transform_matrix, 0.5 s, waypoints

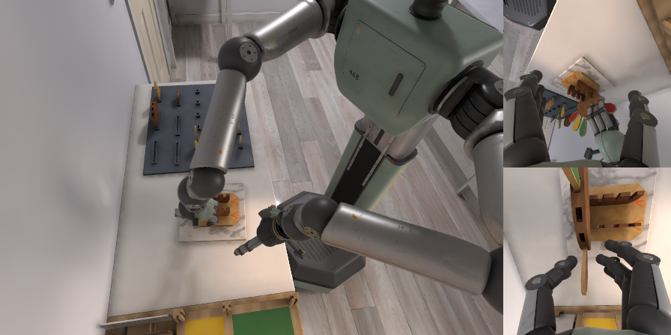R 616 -71 129, -3 -24 -97, -88 46 -8, 29, tips 0 -25 145, 23 35 147, 0 21 147, -23 34 147. L 503 86 184, 10 -41 -90, 97 24 0, 126, tips 0 76 145, 23 -74 147, 0 -74 147, -23 -74 147. Base. Camera 725 344 954, -34 -48 -81, -84 53 4
right matrix: -0.466 -0.884 -0.032 0.616 -0.856 0.459 -0.238 -0.071 0.225 -0.083 -0.971 0.129; gripper: 0.029; thumb: 0.000 -0.025 0.145; index: 0.023 0.035 0.147; middle: 0.000 0.021 0.147; ring: -0.023 0.034 0.147
left matrix: -0.218 0.971 0.102 0.503 0.878 0.241 -0.414 0.086 -0.426 -0.001 -0.905 0.184; gripper: 0.126; thumb: 0.000 0.076 0.145; index: 0.023 -0.074 0.147; middle: 0.000 -0.074 0.147; ring: -0.023 -0.074 0.147
base: 0.000 0.000 0.000

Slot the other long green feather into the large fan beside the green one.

right matrix: -0.466 -0.884 -0.029 0.609 -0.855 0.459 -0.243 -0.085 0.228 -0.088 -0.970 0.211; gripper: 0.028; thumb: 0.000 -0.025 0.144; middle: 0.000 0.021 0.146
left matrix: -0.218 0.971 0.102 0.503 0.878 0.241 -0.413 0.085 -0.425 0.000 -0.905 0.184
